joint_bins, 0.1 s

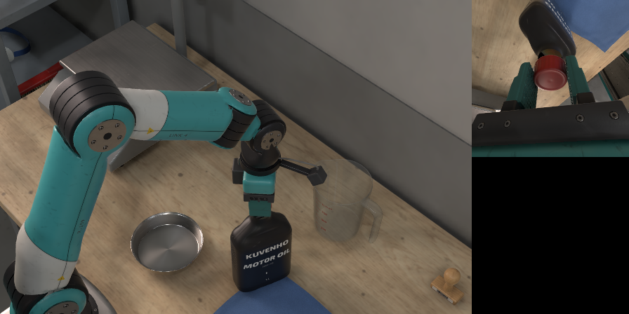R joints 12 17 112 2 51 -145, 622 -191 247, 0 -3 -100, -75 -66 2, 39. Torso joints 780. Camera 35 -784 1317, 44 49 -75, 73 -68 -2

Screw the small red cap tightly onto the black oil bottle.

128 129 128 128 127 128 78 128
